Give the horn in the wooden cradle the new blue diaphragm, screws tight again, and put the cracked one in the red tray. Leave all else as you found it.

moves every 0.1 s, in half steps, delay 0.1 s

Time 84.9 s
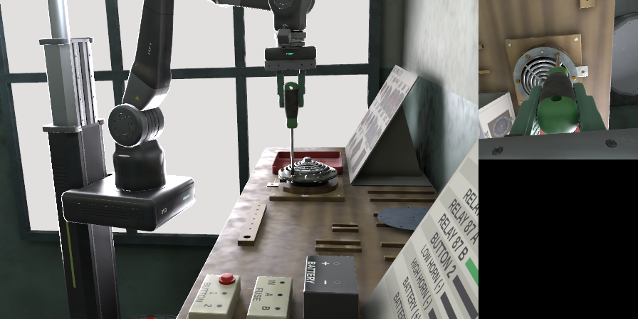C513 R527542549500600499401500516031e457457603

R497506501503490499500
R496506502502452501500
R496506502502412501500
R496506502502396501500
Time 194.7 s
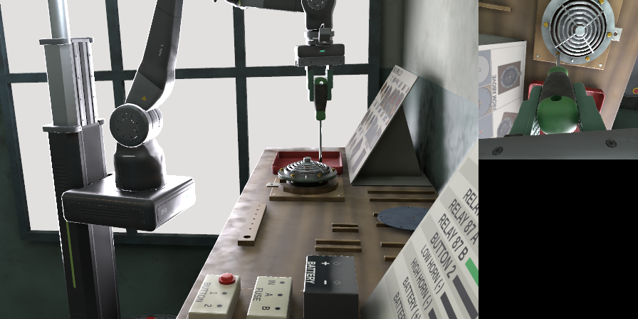C513 R547542572500600500400500492031e465459609

R496506502500454500500
R494506501500408500500
R494506501499392502500
R496506499501390503500
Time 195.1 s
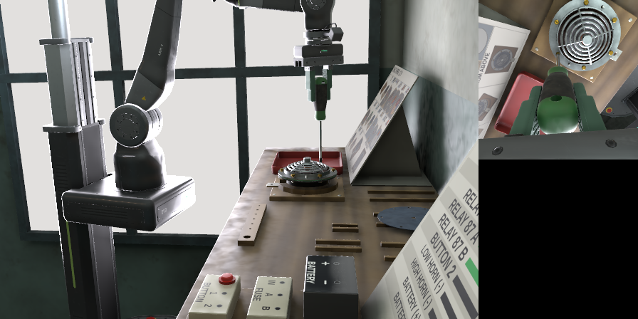C513 R546542572501600499419500442031e464459609

R494506498501390503500
R494506498501390503500
R495506497501390503500
R497506498501390503500
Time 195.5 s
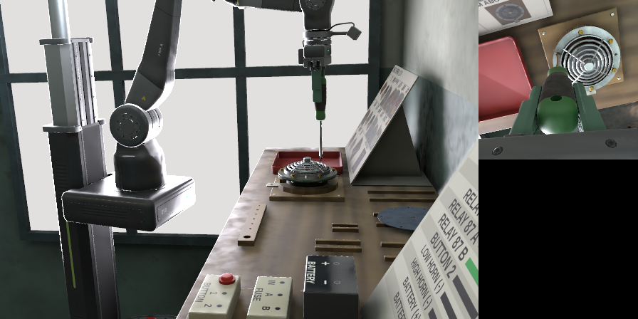C513 R546542572501600500488500401031e464459609

R497506498499390502500
R498506499499392502500
R499506497499392502500
R499506497499390502500
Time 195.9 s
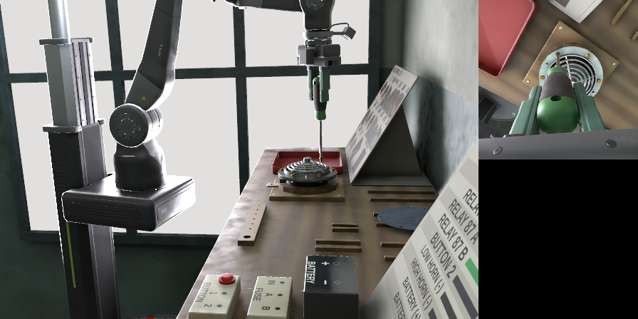C513 R546542571501600500565499424031e465459609

R499506497499390502500
R501506498499390502500
R500506500499390502500
R500506500497390501500
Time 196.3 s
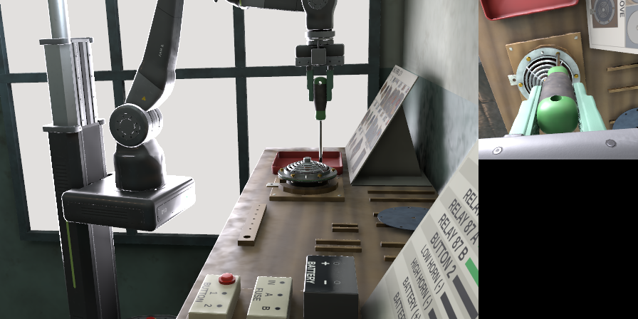C513 R547542571501600501600500497031e466460609

R499506502497390501500
R502506501499390502500
R500506500500390500500
R499506502500398500500
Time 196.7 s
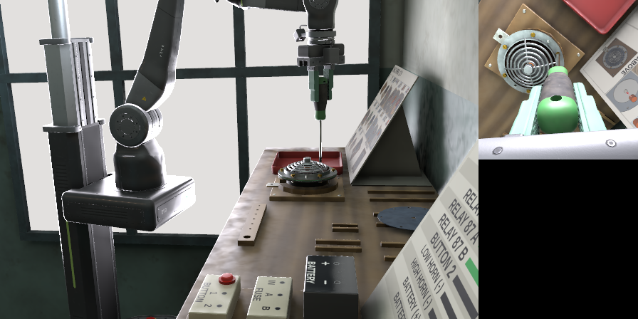C513 R547542571500600501570500572031e466460609

R499506502498438499500
R499506502498478499500
R498506499500494500500
hold
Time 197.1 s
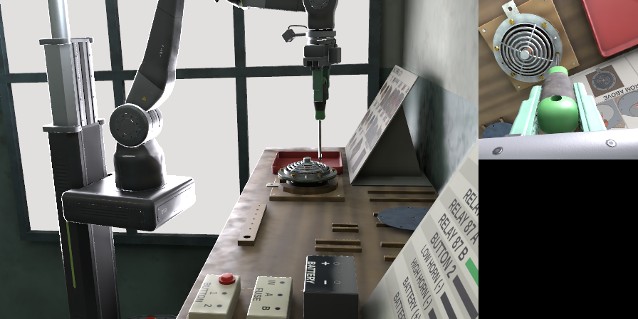C513 R547542571500600500547500588031e466460609

hold
R497498501
R497492501498508499500
R497490501500546500500
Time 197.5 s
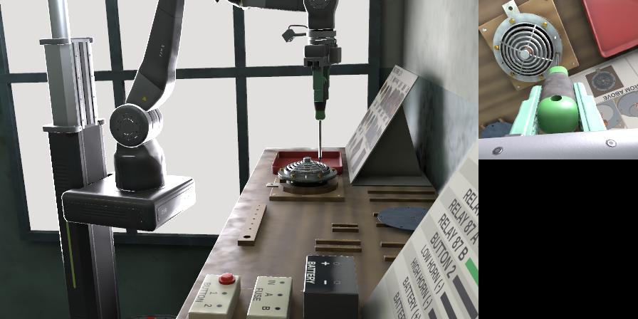C513 R547542571500600500550500587031e466460609

R496490499500586500500
R497494498500604500500
R496496499500606500500
R496496499500606500500
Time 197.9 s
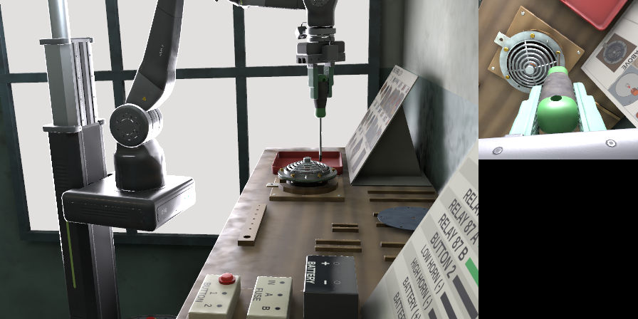C513 R547541571500600500595500532031e465459609

R493496500500608500500
R493496500500608500500
R494496501500608500500
R496496502500608500500
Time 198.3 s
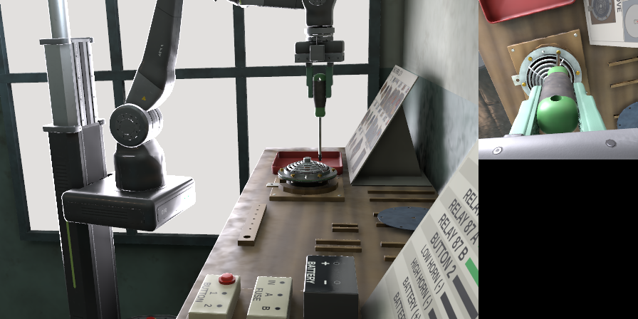C513 R546540571500600500587500451031e465459609

R495496504500608500500
R495496504500606500500
R496496502500606500500
R498496503500608500500
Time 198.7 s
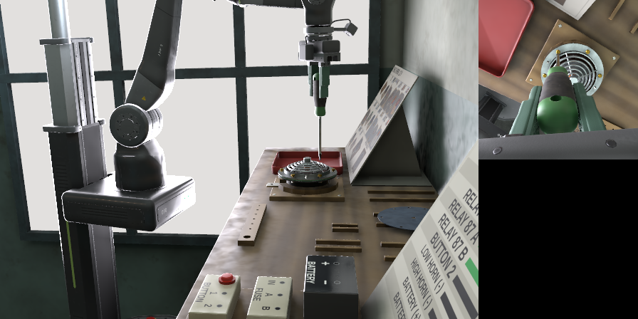C513 R546540572500600500524500403031e464459609

R497496505500608500500
R497496505500608500500
R499496504501608498500
R499496504501608498500
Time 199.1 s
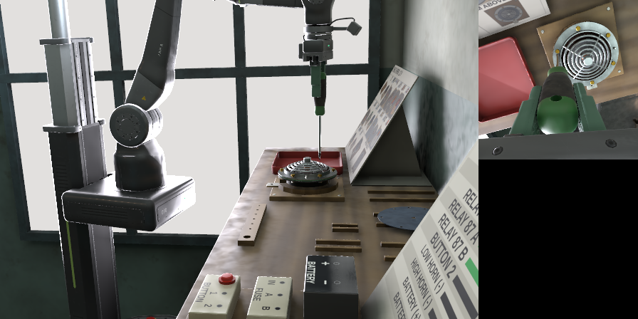C513 R546539572500600500444500417031e464459609

R501496503500608500500
R501496503500606500500
R502498501500606500500
R500496500500608500500
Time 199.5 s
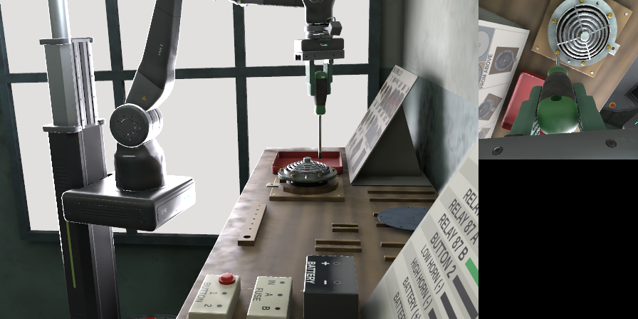C513 R547539572500600500401500485031e464459610

R500496500500608500500
R500496500500608500500
R500498500498608499500
R498498499498608499500
